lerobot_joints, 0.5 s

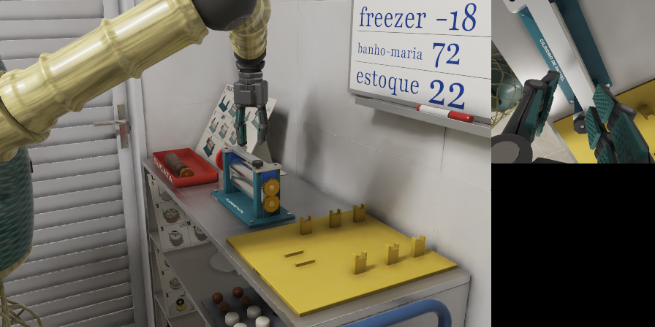R joints 123 30 58 99 117 74 16, 749 -81 221, 0 -1 -100, 66 -75 1, 44. Torso joints 695. Base. Camera 88 -1170 546, 48 82 -30, 86 -51 -2
{"j1.pos": 123.3, "j2.pos": 29.7, "j3.pos": 58.1, "j4.pos": 99.3, "j5.pos": 116.8, "j6.pos": 73.9, "j7.pos": 16.3, "grip.pos": 39, "t1.pos": 695.3, "forward.pos": 0.0, "left.pos": 0.0, "turn_left.pos": 0.0}

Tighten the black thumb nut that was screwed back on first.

{"j1.pos": 119.8, "j2.pos": 26.0, "j3.pos": 62.0, "j4.pos": 95.4, "j5.pos": 115.8, "j6.pos": 75.3, "j7.pos": -2.8, "grip.pos": 39, "t1.pos": 695.3, "forward.pos": 0.2, "left.pos": 0.1, "turn_left.pos": 0.0}
